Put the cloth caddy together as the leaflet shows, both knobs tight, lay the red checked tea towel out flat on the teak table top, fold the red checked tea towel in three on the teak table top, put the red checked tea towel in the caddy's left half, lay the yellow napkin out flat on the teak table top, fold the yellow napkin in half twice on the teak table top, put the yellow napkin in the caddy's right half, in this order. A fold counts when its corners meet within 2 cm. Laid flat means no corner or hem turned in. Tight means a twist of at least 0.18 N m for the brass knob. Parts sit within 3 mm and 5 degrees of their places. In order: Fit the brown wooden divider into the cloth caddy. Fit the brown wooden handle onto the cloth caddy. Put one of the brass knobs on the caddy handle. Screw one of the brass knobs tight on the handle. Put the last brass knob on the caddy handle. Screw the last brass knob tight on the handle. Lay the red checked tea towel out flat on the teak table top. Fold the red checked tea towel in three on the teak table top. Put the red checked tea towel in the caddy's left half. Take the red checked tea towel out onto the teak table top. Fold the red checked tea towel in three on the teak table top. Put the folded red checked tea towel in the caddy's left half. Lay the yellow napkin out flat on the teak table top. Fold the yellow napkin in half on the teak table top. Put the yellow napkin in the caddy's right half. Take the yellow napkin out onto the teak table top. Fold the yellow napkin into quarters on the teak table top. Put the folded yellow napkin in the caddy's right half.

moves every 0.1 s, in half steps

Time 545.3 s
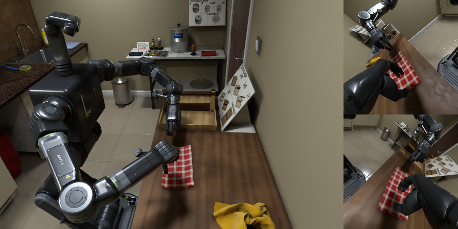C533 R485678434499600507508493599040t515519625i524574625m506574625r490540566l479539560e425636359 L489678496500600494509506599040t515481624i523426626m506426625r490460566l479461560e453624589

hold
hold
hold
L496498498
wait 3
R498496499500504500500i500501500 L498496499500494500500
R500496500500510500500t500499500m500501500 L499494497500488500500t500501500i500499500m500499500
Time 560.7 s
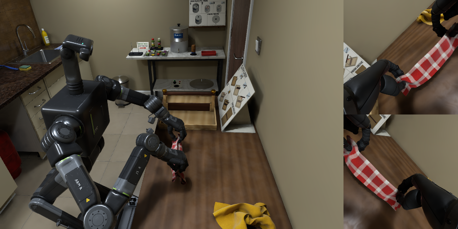C533 R496684434504600502598496520002t517542622i523559625m506558625r490543556l478542551e432670368 L498683486503600500403503522003t516460622i524442625m506442624r490457556l478458551e462672562

R503460504 L506460505
R503452504500504500500 L508452506500504500500e519470499
R505448503500504500500 L509448505500504500500
R504444505500504500500 L512444506500506500500
R504446505500504500500 L514444507500506500500e522456505
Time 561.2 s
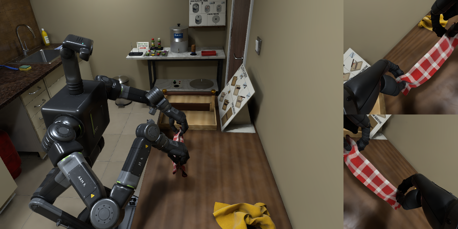C533 R498673435504600502598496517002t517542622i523559625m506558625r490543556l478542551e438665371 L500671487503600500403503526003t516460622i524442625m506442624r490457556l478458551e466666561

R503446506500506500500 L517446507500506500500e522446514
R503448506500508500500 L520448506500508500500
R503448508500510500500e532458508 L521448504500510500500e517448511
R504448509500510500500e530444502 L521446507500510500500e514444516
R506446510500510500500e530436500 L522446509500508500500
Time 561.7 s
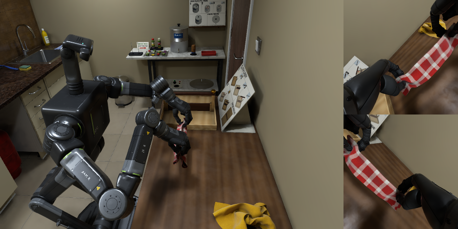C533 R499660436504600502599496511002t516542622i523559625m506558625r490543556l478542551e446656373 L506659488502600500405502532003t517460622i524442625m506442624r490457556l478458551e471653564

R508448511500510500500e528436503 L520448508500508500500
R510450512500510500500e525438504 L523452508500510500500
R510448512500510500500e524436506 L527452509498510499500
R508448511500510500500e521436507 L528452510498510499500
R507450513498508499500e519436507 L528452510500508500500
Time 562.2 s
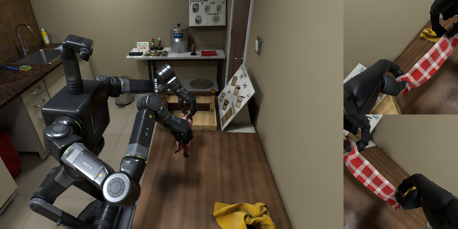C533 R502648439504600501600496502002t516542622i523559625m506558625r490543556l478542551e452640374 L512647490502600499408502540003t517460622i524442625m506442624r490457556l478458551e473645564

R509452514498508499500e514438507 L528454510501508498500
R510456512500508500500e510442507 L527460509501508498500
R509464509501506498500e506452505 L520468508500506500500
R503474506501504498500 L513478505500504500500
R501486503 L507488504
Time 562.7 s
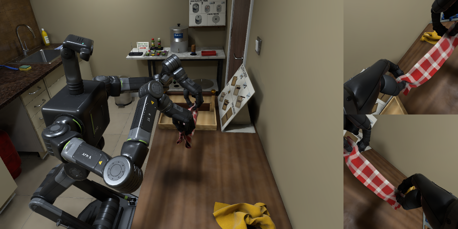C533 R504639442505600501600495496002t516542622i523559625m506558625r490543556l478542551e455628376 L518639492502600500411502545003t517460622i524442625m506442624r490457556l478458551e475640563

hold
R498496499
hold
hold
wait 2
B497503500
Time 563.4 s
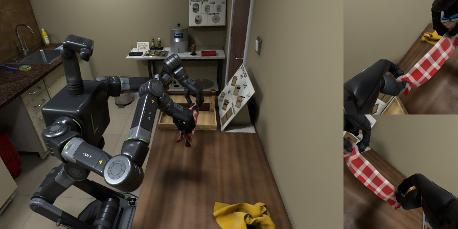C533 R505638442505600501600495496002t516542622i523559625m506558625r490543556l478542551e455627376 L519638492502600500411502545003t517460622i524442625m506442624r490457556l478458551e475640563

B489510500
B477520500
B467530500
B461536500
L493496510 B460537500
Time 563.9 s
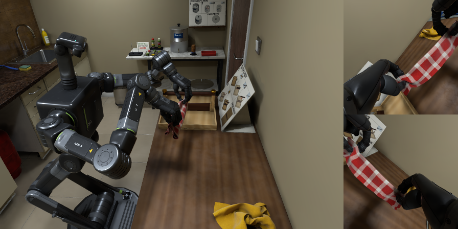C533 R490637458505600501600495496002t516542622i523559625m506558625r490543556l478542551e444627390 L504637509503600500411503545003t517460622i524442625m506442624r490457556l478458551e463640577

B462535500
B468529499
B478519499
B490510500
B498505499
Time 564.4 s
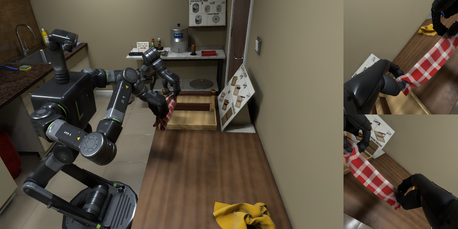C533 R479637471506600501600495496002t516542622i523559625m506558625r490543556l478542551e430628405 L493638521503600499411503545003t517460622i524442625m506442624r490457556l478458551e450640591

B501508496
B500516492
B499524489
B499532486
B499539483
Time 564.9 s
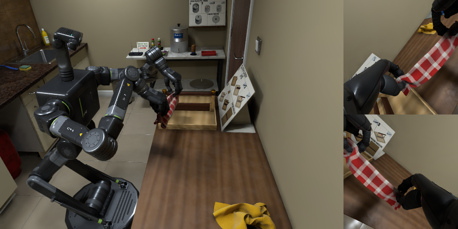C533 R479638478505600501600495492002t516542622i523559625m506558625r490543556l478542551e428627413 L495638527503600500413502549003t517460622i524442625m506442624r490457556l478458551e454640599

B499546480
B499550478
B499554476
B499558474
Lt500486495 B499562472
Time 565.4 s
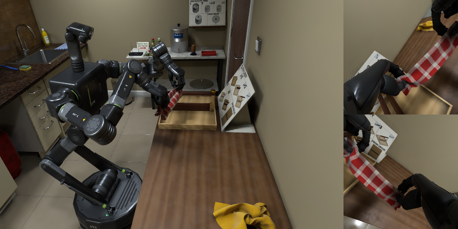C533 R479638496505600501598495483002t516542622i523559625m506558625r490543556l478542551e423627435 L500638544502600500418502557003t517460622i524442625m506442624r490457556l478458551e465640618

B499564472
B499565472
Lm499507497 B499566471
B499566470
B499564471
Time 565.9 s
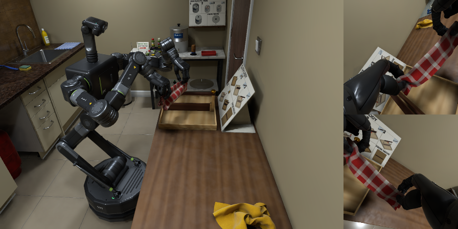C533 R482638519505600500596495472002t516542622i523559625m506558625r490543556l478542551e419627464 L508638564502600499424502565003t517460623i524442625m506442624r490457556l478458551e481640641

Lm500507497 B499562472
B499560474
B499555476
B499550478
Li498510497 B499545480
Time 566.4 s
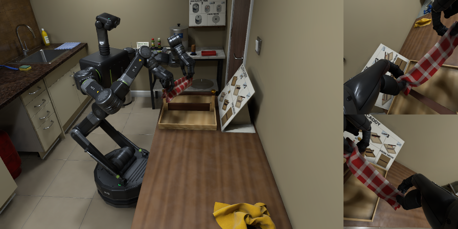C533 R487638538505600499593495463002t516542622i523559625m506558625r490543556l478542551e418627490 L517638581502600499431502572003t517460623i524442625m506442624r490457556l478458551e497640660

B499539483
B499532486
Lt500485494 B499525489
Lm500507497 B500518492
B500510495
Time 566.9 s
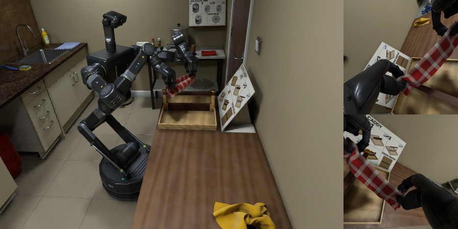C533 R489638547505600499591495459002t516542622i523559625m506558625r490543556l478542551e419627503 L521638588502600499434502575003t517460623i523442625m506443624r490457556l478458551e506640669

hold
Lm499507497
hold
hold
hold
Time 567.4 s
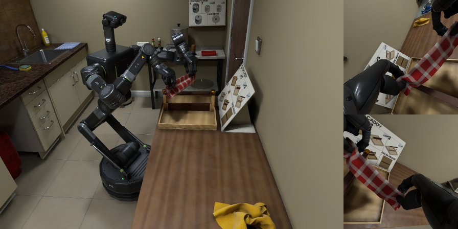C533 R489638546505600499591495459002t516542622i523559625m506558625r490543556l478542551e419627504 L521638587502600499434502575002t517460623i523442625m506443624r490457556l478458551e507640670

L499498502
hold
hold
B499502499
B495508493
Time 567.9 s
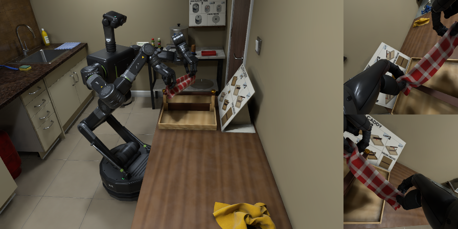C533 R489638546505600499591495459002t516542622i523559625m506558625r490543556l478542551e419627505 L521638587502600499435502576002t517460623i523442625m506443624r490457556l478458551e507640670

B489517485
L497496510 B483528477
B477538470
B473545464
B470550460
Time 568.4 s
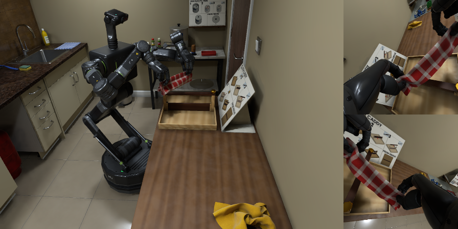C533 R479637560505600498586495449002t516542622i523559625m506558625r490543556l478542551e407627522 L516638597502600498443503582002t517460623i523442625m506443624r490457556l478458551e510640679

B469553457
B468555455
B469554456
B471549460
B474545464
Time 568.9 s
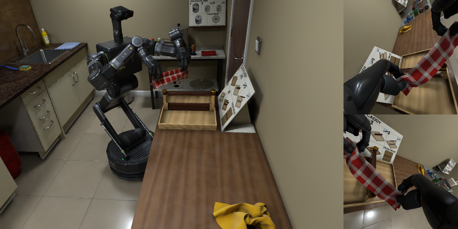C533 R468638579505600498576495436002t516542622i523559625m506558625r490543556l478542551e390627554 L510638610502600498457502590002t518460623i523442625m506443624r490457556l478458551e517640692

B478537469
B483528477
B489518485
B495508493
B499506495
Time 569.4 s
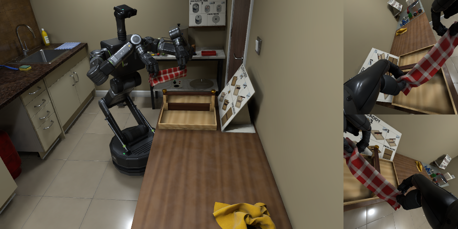C533 R464638588504600497572495431002t515542622i523559625m506558625r490543556l478542551e383628571 L508638616502600498463503593002t518460623i523442625m506443624r490457556l478458551e522640697

B499513490
B499524481
B498534474
B498544467
B498551461
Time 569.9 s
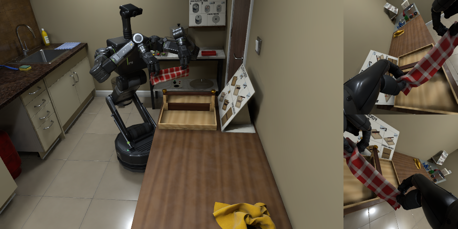C533 R466638594504600497565495425002t515542622i523559625m506558625r490543556l478542551e385627583 L513638618502600498472502596002t518460623i523442625m506443624r490457556l478458551e533640699

B498556456
B498559454
B498561452
B498562451
B499560453
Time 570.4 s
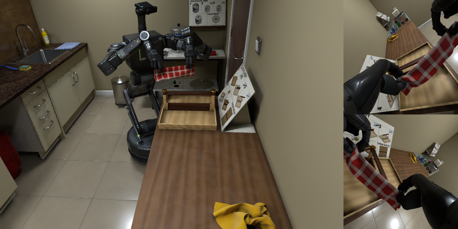C533 R472638605504600496551495414002t515542622i523559625m507558625r490543556l478542551e390627608 L522638620501600498490502599002t518460623i523442625m506443624r490457556l478458551e555640696

B499556457
B498550461
B498543467
B498534474
B499525480
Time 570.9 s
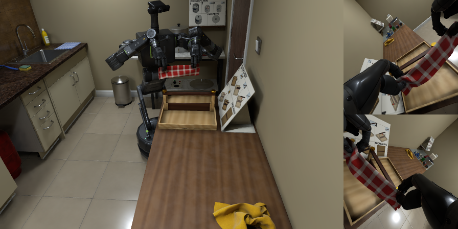C533 R478638612503600496539495408002t515542622i523559625m507558625r490543556l478542551e397627628 L530638621501600498502502600002t518460623i523442625m506443624r490457556l478458551e573640691

B499514489
hold
hold
hold
hold
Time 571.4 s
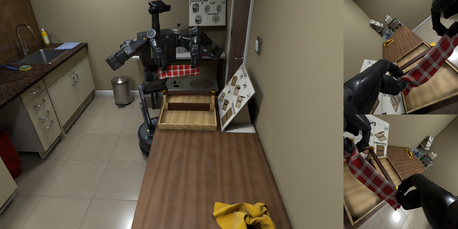C533 R478638613503600496538495408002t515542622i523559625m507558625r490543556l478542551e398627630 L529638621501600498504502600002t518460623i523442625m506443624r490457556l478458551e576640691

hold
hold
hold
hold
R504502505498502499500 L504502500498502499500
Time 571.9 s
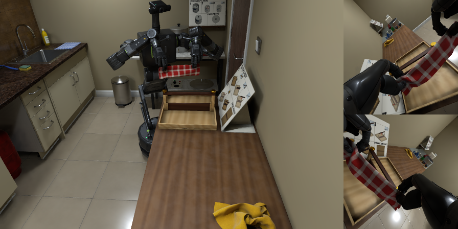C533 R478638613503600496538495408002t515542622i523559625m507558625r490543556l478542551e398627630 L530638621501600498504502600002t518460623i523442625m506443624r490457556l478458551e576640691

R511508508498506499500e507490499 L512506495498504499500
R521516511496508500500e512480499 L523512491496508500500
R528520512496510500500e516472499 L529516488495512502500
R533526515494512499500e523474499 L534522486493514501500
R533526515494516499500e528474499 L533524484494514499500
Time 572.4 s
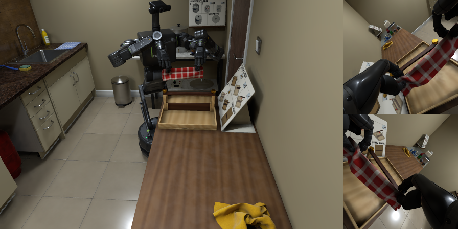C533 R485643615503600492530491405002t515542622i523559625m507558625r490543556l478542551e402623630 L536642618500600494513506599002t518460623i523442625m506444624r490457556l478458551e579643695

R529528513493516501500e532476499 L532528485492514498500
R525530508493516501500 L530528486491514500500
R522534505494514499500e532490499 L525530486491514500500
R521536502494514499500e530486500 L521530486491514500500
R519536499491512500500 L516534486491512500500
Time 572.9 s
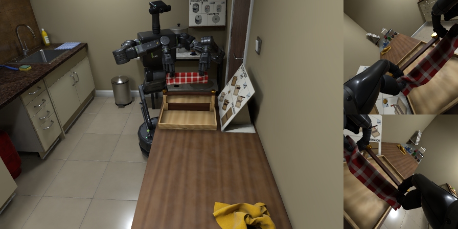C533 R491652616501599486517486403002t515542622i523559625m507558625r490543556l478542551e409619630 L543650613500599487525513596002t518460623i523442625m506444624r490457556l478458551e582650701

R517534498488506501500 L514532487488508501500
R511536497487504500500 L510536485487504500500
R507538495487502500500 L508538484487502500500
R506538492486502502500e513514500 L506540485486502502500
R505540491486502502500 L505542487486502502500
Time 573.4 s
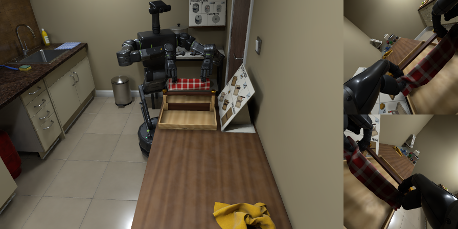C533 R494661614500597475515475404002t515542622i523559625m507558625r490543556l478542551e414622630 L546660609498597476528524593002t518460623i523442625m506444624r490457556l478458551e582657706

R503538490488502501500 L504540488487502500500
R500538491488502501500 L498538490488502501500
R498530490491502500500 L497528492490502502500
R497522492493502501500 L497520494
L499510497496500500500
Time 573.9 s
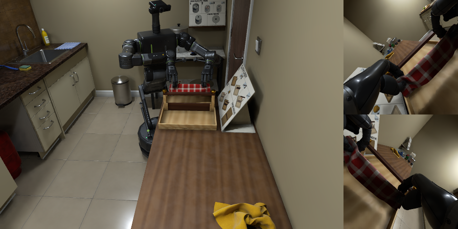C533 R495669611499594467513468406002t515542622i523559625m507558625r490543556l478542551e416626630 L546668606497595469529531591002t518460623i523442625m506444624r490457556l478458551e582663711

L497504501
R497498501
hold
L497496501
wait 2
R496496500 L496496500
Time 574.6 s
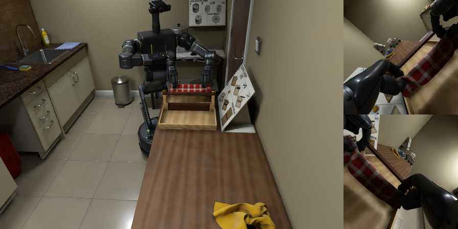C533 R495669611499594467513467406002t515542622i523559625m507558625r490543556l478542551e416627630 L546668606497595468529532590002t518460623i523442625m506444624r490457556l478458551e582664711

hold
L496496500
hold
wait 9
R497502501 L498500499
R497506501 L498504499
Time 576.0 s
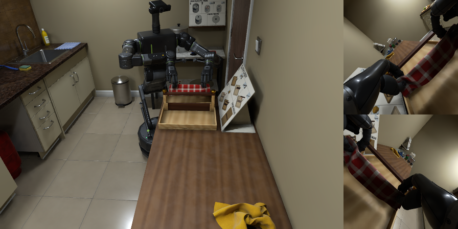C533 R495670611499594467513467406002t515542622i523559625m507558625r490543556l478542551e416627630 L546668606497595468529532590002t518460623i523443625m506444624r490457556l478458551e581663711

R498510499 L499508497
R496510498 L499510497
R496510498 L499510497
R496508498 L498508499
R497508496 L498508499
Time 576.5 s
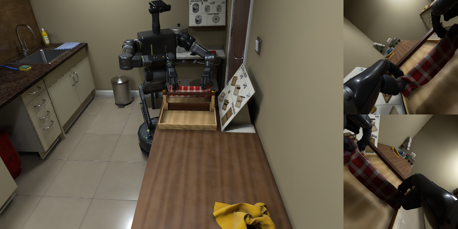C533 R495672610499594467513467406002t515542622i523559625m507558625r490543556l478542551e416629630 L546671605497595468529532590002t518460623i523443625m506444624r490457556l478458551e581665711

R497508496e498500499 L499510497501500498500
R496510498 L499510497
R496508498 L499510497
R496508498 L499508497
R496508498 L498510499
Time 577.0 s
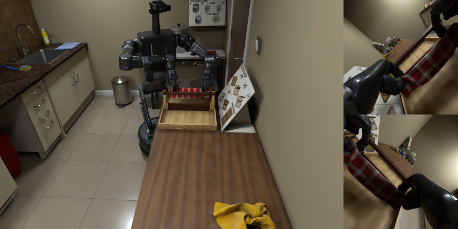C533 R494675609499594467513467406002t515542622i523559625m507558625r490543556l478542551e416629629 L546674604497595468529531591002t518460623i523443625m506444624r490457556l478458551e580666711

R496510498 L498510499
R496510498 L497510496
R496508498 L497508496
R497508496499500497500 L497508496
R499508497 L497508496
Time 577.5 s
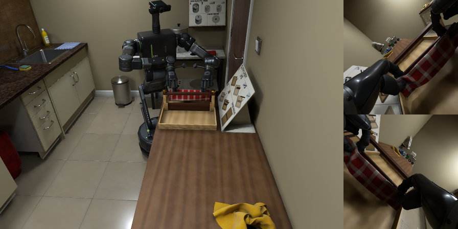C533 R494678608499594467513467406002t515542622i523559625m507558625r490543556l478542551e415631629 L546677603498595468529531591002t518460623i523443625m506444624r490457556l478458551e579667711

R498508499 L499508497
R498508499 L499508497
R498510499 L499510497
R498510499 L499510497
R496508498 L499508497
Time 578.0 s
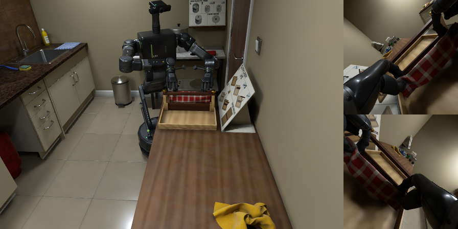C533 R495681608499594467513467406002t515542622i523559625m507558625r490543556l478542551e415633630 L546680602497595468529531591002t518460623i523443625m506444624r490457556l478458551e579668711

R496504498 L498506499
hold
hold
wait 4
L501498503
hold
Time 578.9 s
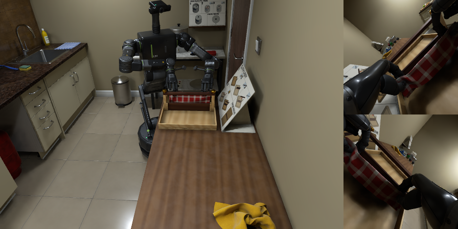C533 R494681607500594467513467406002t515542622i523559625m507558625r490543556l478542551e415633630 L546681602498595468529531591002t518460623i523442625m506443624r490457556l478458551e578668711

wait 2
R496500503 L497498501
R496504503502500501500 L497502501
R498508504 L496506500502500501500
R498510504 L497510501
R496510503502500501500e500500500 L496510503503500499500
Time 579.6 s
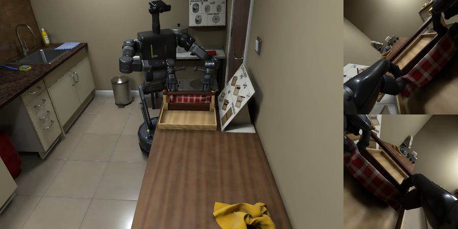C533 R494683608499595467513468406002t515542622i523559625m507558625r490543556l478542551e415634630 L546683602497595469529531591002t518460623i523443625m506443624r490457556l478458551e578669711

R496510503503500499500 L495510504503502499500
R498510504504500500500 L497508505505500498500
R498510504505500498500 L497508505505500498500
R499508506505500498500 L499506506505500498500
R498506508505500498500 L498504508504500500500
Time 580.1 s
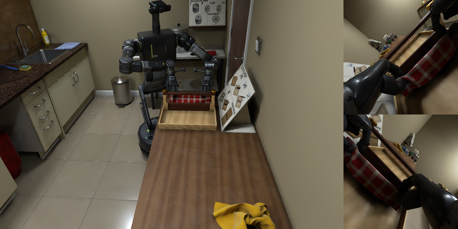C533 R494686608499596471513471405002t515542622i523559625m507558625r490543556l478542551e415635630 L546686603498596473529527592002t518460623i523443625m506444624r490457556l478458551e578669711

R499506511507500499500 L499502511506500501500
R498504512 L499502511507500499500
R496504512504500500500 L501502512505500498500
R499502511504500500500 L501504512505500498500
R499502511505500498500 L500504513
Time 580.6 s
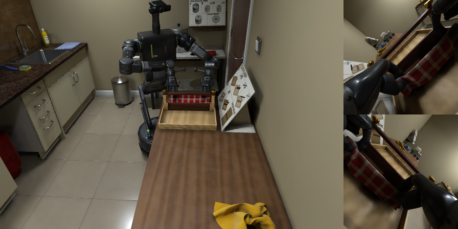C533 R494688611500597476513476404002t515542622i523559625m507558625r490543556l478542551e415636630 L546687605498597478529522593002t518460623i523443625m506444624r490457556l478458551e579669711

R498502512505500498500 L499502511504500500500
R498504512505500498500 L499502511505500498500
R499504511506500501500 L499502511505500498500
R499504511506500501500 L500504513505500498500
R499502511505500498500 L501504512507500499500
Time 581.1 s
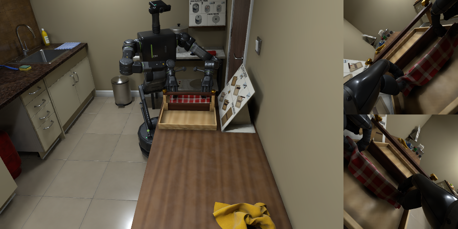C533 R495689614500598481513481403002t515542622i523559625m507558625r490543556l478542551e415638630 L546688608499598482529518594002t518460623i523443625m506444624r490457556l478458551e579668712

R498502512505500498500 L501502512507500499500
R499502511507500499500 L499502511507500499500
R499504511507500499500 L498502512505500498500
R499504511505500498500 L501502512505500498500
R498502512505500498500 L501502512505500498500
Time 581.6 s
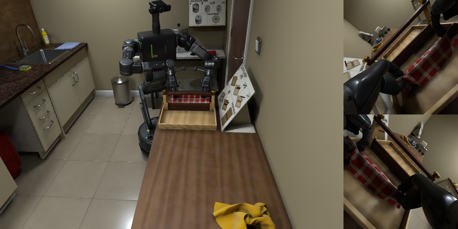C533 R495691616501599486513486402002t515542622i523559625m507558625r490543556l478542551e415639630 L547690611499599487530512595002t518460623i523443625m506444624r490457556l478458551e580668713

R498502512507500499500e503496499 L499502511507500499500
R499502511507500499500 L498502512507500499500
R499504511507500499500 L499502511507500499500
R499502511507500499500 L499502511507500499500
R499504511507500499500 L499504511507500499500
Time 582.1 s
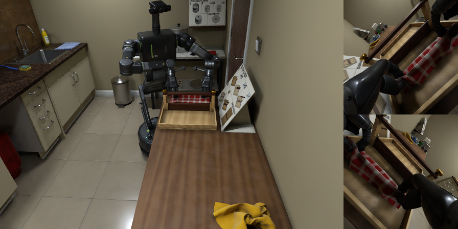C533 R495692619502600492513492401002t515542622i523559625m507558625r490543556l478542551e415639630 L547691614500600493530507595002t518460623i523443625m506444624r490457556l478458551e580667712

R499506506507500499500 L498506508507500499500
R498508504 L498508504
R499510502504500500500 L497510501503500499500
R499510502 L498512499503500499500
R497510501 L500512500i499509497
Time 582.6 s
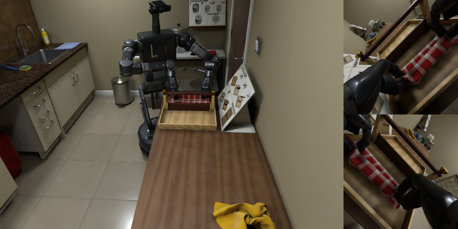C533 R496695620502600496513496401002t515542622i523558625m507558625r490543556l478542551e415640630 L547694615500600497530503596002t518460623i523443625m506444624r490457556l478458551e580667712

R497510501 L500510500
R497510501 L497508501
R497510501 L497506501t500484494
Li498509497
hold
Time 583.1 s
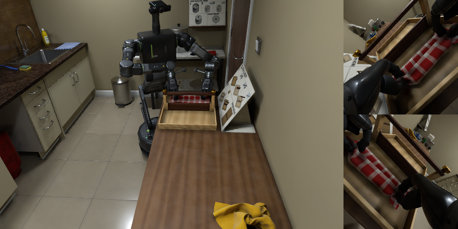C533 R496696620502600496513496401002t516542622i523559625m507558625r490543556l478542551e415642630 L547696615500600497529503596002t518460623i523444625m506444624r490457556l478458551e580668712

Lm500507497
hold
L497502501t500483493
Li499510496
R495500502 L497500501
R496498500 L496498498
R494494499502500501500 L496494498503500499500
R495490497504500500500 L497490496i498509497
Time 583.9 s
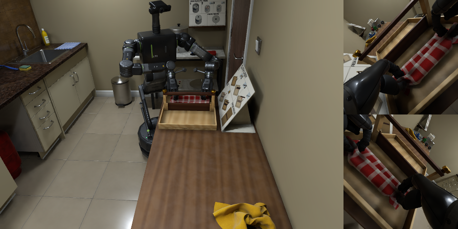C533 R496696620502600497513497401002t516542622i523559625m507558625r490543556l478542551e415641630 L547695614500600498530501596001t518460623i524444625m507444624r490457556l478458551e579668711

R495486497 L497486496503500499500
R495484497503500499500 L497484496503500499500
R495482497503500499500 L498482495504500500500
R496482495504500500500 L498484495504500500500
R496484495504502500500 L498484495505500498500
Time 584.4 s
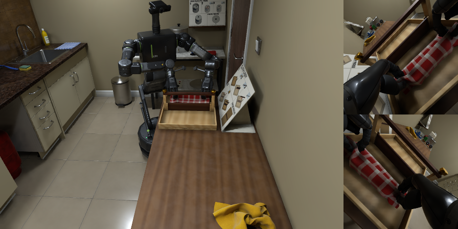C533 R495693619502600500513500401002t516542622i523559625m507558625r490543556l478542551e413640630 L547692613500600502530498595001t518460623i524444625m507444624r490457556l478458551e579666708

R496486495504500500500 L497486496
R497488496504500500500 L499488497503500499500
R496490498 L498490499503500499500
L500492500
R497498501501500498500
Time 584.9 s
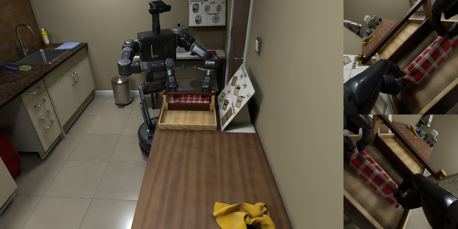C533 R495691618502600503513502401002t516542622i523559625m507558625r490543556l478542551e413639630 L547690612501600504530496595001t518460623i524444625m507444624r490457556l478458551e578664706

hold
hold
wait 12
R496498498 L498500499
R498500495 L497502496498500499500
R497502492497500501500 L498504495
